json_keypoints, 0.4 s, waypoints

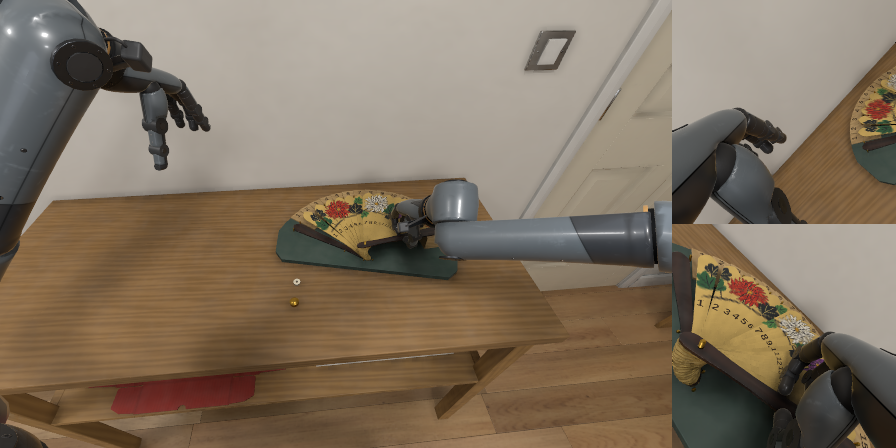R 628 -81 57, 0 0 -100, 92 38 0, 6, tips 17 29 108, 25 59 109, 6 44 67, -13 40 59. L 515 319 345, 0 0 -100, -100 0 0, 96, tips 17 13 122, 29 -106 123, 6 -107 125, -18 -107 121. Base. Head 8 45. Camera 130 12 586, 70 10 -71, 14 -99 0
{"right": {"points": [628.5, -80.7, 176.6, 616.5, -85.5, 56.6, 640.2, -75.6, 56.6], "thumb": [17.4, 29.3, 108.0], "index": [25.0, 59.1, 109.0], "middle": [5.6, 43.9, 67.3], "ring": [-13.3, 40.3, 59.4]}, "left": {"points": [515.5, 319.2, 465.3, 457.5, 319.1, 345.3, 573.5, 319.1, 345.3], "thumb": [16.8, 12.6, 122.0], "index": [29.1, -106.0, 123.5], "middle": [5.6, -106.9, 124.6], "ring": [-18.0, -107.0, 121.0]}, "base": [0.0, 0.0, 0.000], "head": [0.145, 0.791]}

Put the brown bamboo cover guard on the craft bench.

{"right": {"points": [628.0, -80.5, 184.4, 618.8, -84.6, 64.4, 637.1, -76.6, 64.4], "thumb": [18.4, 33.9, 105.9], "index": [25.1, 55.1, 107.6], "middle": [5.6, 43.9, 64.8], "ring": [-13.3, 41.7, 57.5]}, "left": {"points": [515.7, 319.2, 465.4, 457.6, 319.2, 345.5, 573.6, 319.2, 345.4]}}
